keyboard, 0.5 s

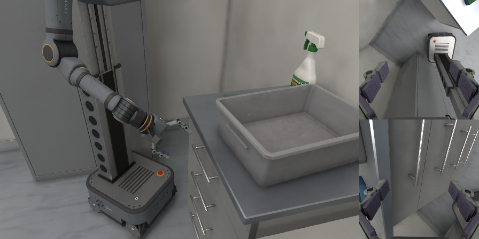R -1 553 688, 71 69 15, -65 72 -25, 104. L 213 113 1202, 0 100 0, -53 0 -85, 106. Camera 650, 0 55 84, 100 0 0

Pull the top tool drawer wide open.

R> d23 f23 w8 i4 e3 l2 x68
